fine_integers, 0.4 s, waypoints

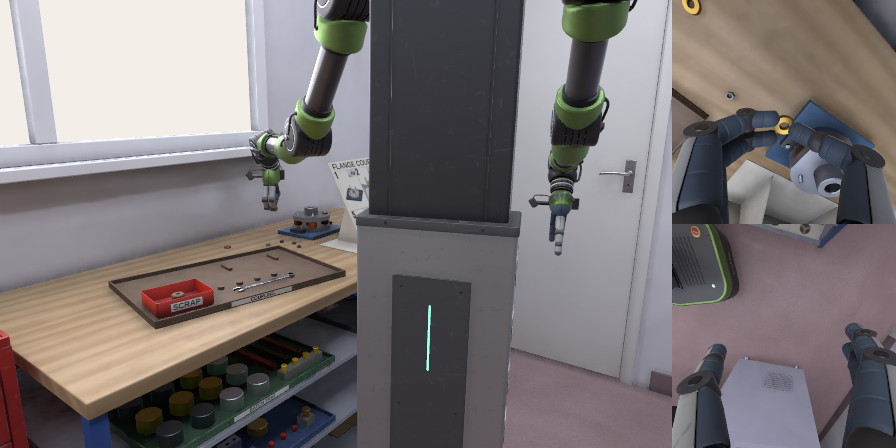R 600 -220 45, 0 0 -100, 100 0 0, 126, tips 0 -75 146, 12 74 147, -12 74 147. L 544 656 98, 0 0 -100, 98 22 0, 9, tips 0 13 130, 12 -13 131, -12 -14 131. Base. Camera -929 -129 436, 91 35 -23, 35 -94 -1
59990,-22022,4502,-22212,-22212,43,12610,0,-7487,14558,1151,7363,14674,-1152,7363,14674,54385,65626,9787,19604,24536,-64,915,0,1303,12971,1151,-1285,13073,-1152,-1358,13141,0,0,0

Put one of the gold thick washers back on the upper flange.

59990,-22029,4495,-22211,-22206,25,12610,0,-7483,14560,1151,7361,14675,-1152,7361,14675,62350,61164,10654,19646,24481,25,0,0,559,12530,1151,-819,12808,-1152,-701,12818,-28,15,-1
